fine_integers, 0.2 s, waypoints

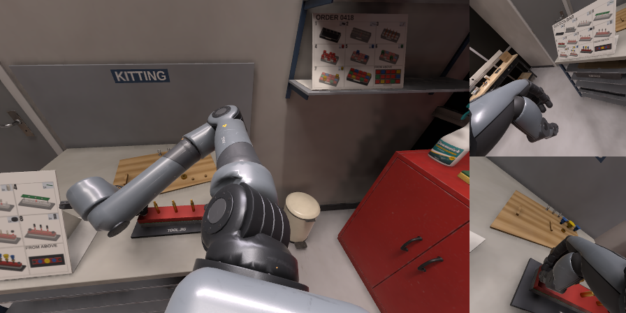R 465 -358 928, 1 0 -100, 16 -99 0, 5, tips 21 37 122, 24 52 122, 6 66 125, -13 42 57. L 454 300 1127, 0 0 -100, -96 29 0, 32, tips 17 -22 124, 26 -71 124, 6 -71 124, -13 -40 67. Base. Head -77 36. Camera 73 -85 1414, 17 -78 -59, -98 -22 0
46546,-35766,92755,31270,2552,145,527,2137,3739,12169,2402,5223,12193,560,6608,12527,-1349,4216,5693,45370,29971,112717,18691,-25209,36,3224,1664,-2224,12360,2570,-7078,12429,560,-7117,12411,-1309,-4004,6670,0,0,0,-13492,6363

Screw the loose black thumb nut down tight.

45771,-35920,92732,31286,2480,-9,53,2196,4045,12015,2402,5329,12143,560,6470,12425,-1334,4184,5714,45074,29948,112842,18710,-25225,66,3213,1684,-2200,12365,2597,-7072,12432,560,-7104,12406,-1321,-4006,6593,-2,0,-5,-13488,6364
